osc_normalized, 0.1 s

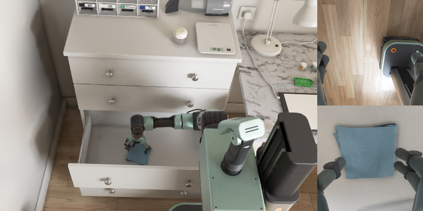R 385 -431 403, 1 0 -100, 96 -27 1, 76, tips 0 -47 145, 12 46 146, -12 46 147. L 410 362 854, 0 0 -100, 0 -100 0, 126, tips 0 75 145, 12 -74 147, -12 -74 147. Camera 332 583 2006, -3 -64 -77, -100 -1 4

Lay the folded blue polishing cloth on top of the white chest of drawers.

[-0.012, -0.032, -0.043, 0.001, 0.002, 0.012, -0.20, 0.000, 0.000, 0.000, 0.000, 0.000, 0.000, 0.000, 0.000, 0.000, 0.000, 0.000, 0.000, 0.000, 0.000, 0.000, -1.00, 0.000, 0.000, 0.000, 0.000, 0.000, 0.000, 0.000, 0.000, 0.000]
